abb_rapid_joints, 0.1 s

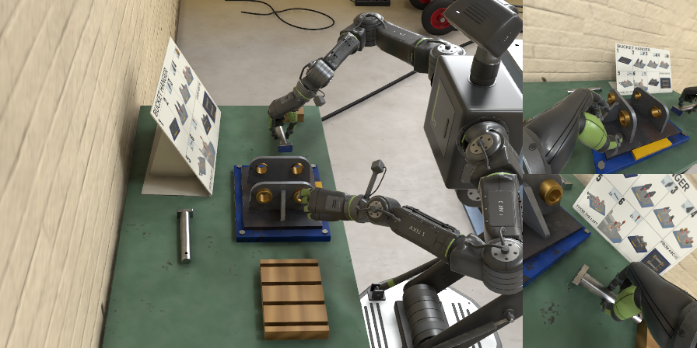R joints 83 59 -91 117 51 -64 61, 496 -220 886, 1 0 -100, 99 10 1, 10, tips 15 28 124, 15 61 126, 7 45 63, -10 43 56, -22 41 51. L joints 48 81 -63 131 42 -19 87, 436 170 964, 18 -73 -66, -97 -2 -25, 31, tips 15 -15 124, 15 -79 125, 6 -44 74, -10 -40 66, -22 -39 59. Torso joints 374. Base. Camera 646 1501 2072, -4 -79 -61, -100 3 3
T_ROB_R: MoveAbsJ [82.7,59.4,-91.1,116.9,50.9,-63.6,61.2], vmax, fine, tool0;
T_ROB_R: g_MoveTo 9.9;
T_ROB_R: Set_thumb [15.1,28.4,124.2];
T_ROB_R: Set_index [15.3,61.1,125.9];
T_ROB_R: Set_middle [7.0,45.5,62.8];
T_ROB_R: Set_ring [-10.1,43.3,55.8];
T_ROB_R: Set_little [-21.8,41.3,51.2];
T_ROB_L: MoveAbsJ [48.4,80.8,-62.8,131.2,41.7,-19.0,87.3], vmax, fine, tool0;
T_ROB_L: g_MoveTo 31.2;
T_ROB_L: Set_thumb [15.5,-15.0,124.1];
T_ROB_L: Set_index [14.8,-78.7,125.3];
T_ROB_L: Set_middle [6.3,-43.8,74.2];
T_ROB_L: Set_ring [-9.6,-40.0,65.9];
T_ROB_L: Set_little [-21.7,-39.5,59.3];
Set_torso [373.9];
Set_base [0.0,0.0,0.0];

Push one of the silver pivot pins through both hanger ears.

T_ROB_R: MoveAbsJ [84.7,56.0,-92.6,117.8,48.0,-71.3,72.9], vmax, fine, tool0;
T_ROB_R: g_MoveTo 0.0;
T_ROB_R: Set_thumb [17.7,53.3,115.4];
T_ROB_R: Set_index [20.5,34.4,114.0];
T_ROB_R: Set_middle [6.9,44.9,63.0];
T_ROB_R: Set_ring [-10.4,42.8,55.9];
T_ROB_R: Set_little [-21.1,40.6,51.4];
T_ROB_L: MoveAbsJ [49.1,81.1,-62.9,131.5,43.0,-19.3,86.6], vmax, fine, tool0;
T_ROB_L: g_MoveTo 31.0;
T_ROB_L: Set_thumb [15.2,-14.2,124.1];
T_ROB_L: Set_index [15.2,-78.6,125.3];
T_ROB_L: Set_middle [6.3,-43.8,74.3];
T_ROB_L: Set_ring [-9.6,-40.1,66.0];
T_ROB_L: Set_little [-21.4,-39.5,58.7];
Set_torso [370.1];
Set_base [0.0,-0.1,0.0];
